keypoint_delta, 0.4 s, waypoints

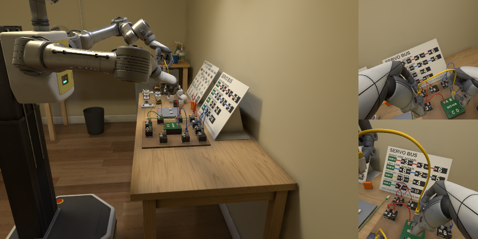R -48 319 1212, -3 90 43, 100 0 7, 0, tips 18 40 122, 20 63 123, 7 48 68, -11 46 60. L -76 207 1314, 4 96 -27, -99 -1 -16, 0, tips 18 -40 122, 19 -63 123, 7 -49 67, -11 -46 60. Base. Camera 1285, 0 35 94, 100 -1 0

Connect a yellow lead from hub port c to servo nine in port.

R495535526496500497496501498t503526486i504476485m500500500r500499500 L478575560502490470511491473t502474486i505524485m500500500r500501500 B500500500
